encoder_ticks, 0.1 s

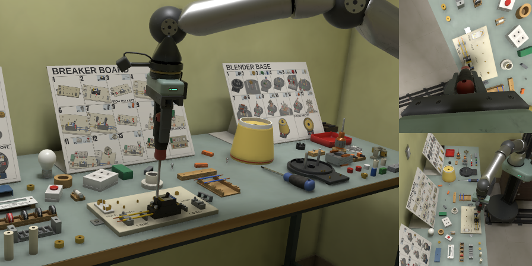R joints -5 59 6 49 -6 73 -15, 732 94 203, 0 0 -100, 43 -90 0, 32. Torso joints 582. Camera 601 1122 500, 5 -96 -27, -99 -7 9
1990,2714,2121,2607,1983,2873,1876,32,582

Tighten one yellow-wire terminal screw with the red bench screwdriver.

2008,2718,2167,2604,1942,2877,1643,0,582
